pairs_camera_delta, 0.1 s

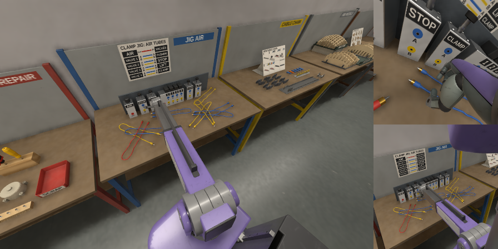R -260 -101 1183, -7 69 72, -16 -72 67, 11, tips 17 26 104, 17 69 105, 6 36 87, -9 31 78, -18 32 70. Base. Camera 838, 0 -68 -73

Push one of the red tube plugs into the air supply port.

position x=-16 y=+18 z=+9 rotation rx=+1.0 ry=-1.7 rz=-1.1 grip=+1 thumb thumb_x=+0 thumb_y=+0 thumb_z=+0 index index_x=+0 index_y=+0 index_z=+0 middle middle_x=+0 middle_y=+0 middle_z=+0 ring ring_x=+0 ring_y=+0 ring_z=-1 little little_x=+0 little_y=+0 little_z=+1 | base forward=+0 left=+0 turn_left=+0.0
